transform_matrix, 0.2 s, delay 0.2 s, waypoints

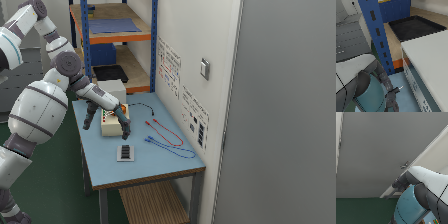R 656 -111 1305, 0 0 -100, 100 0 0, 119, tips 21 -13 152, 30 130 154, 6 130 155. L 117 898 841, 30 14 -94, 59 -81 7, 0, tips 26 -45 134, 27 -70 136, 9 -56 79. Base. Camera 1094 -1122 1974, -19 86 -48, 97 24 4
right matrix: 0.000 1.000 0.001 0.656 1.000 0.000 0.003 -0.111 0.003 0.001 -1.000 1.305; gripper: 0.119; thumb: 0.021 -0.013 0.152; index: 0.030 0.130 0.154; middle: 0.006 0.130 0.155
left matrix: 0.752 0.586 0.303 0.117 0.574 -0.807 0.137 0.898 0.325 0.070 -0.943 0.841; gripper: 0.000; thumb: 0.026 -0.045 0.134; index: 0.027 -0.070 0.136; middle: 0.009 -0.056 0.079
base: 0.000 0.000 0.000

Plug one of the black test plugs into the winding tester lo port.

right matrix: 0.000 1.000 0.000 0.655 1.000 0.000 0.002 -0.111 0.002 0.000 -1.000 1.304
left matrix: 0.750 0.589 0.303 0.115 0.577 -0.805 0.137 0.898 0.324 0.072 -0.943 0.841; thumb: 0.027 -0.052 0.130; index: 0.029 -0.062 0.131; middle: 0.009 -0.056 0.078
base: -0.001 0.001 0.001
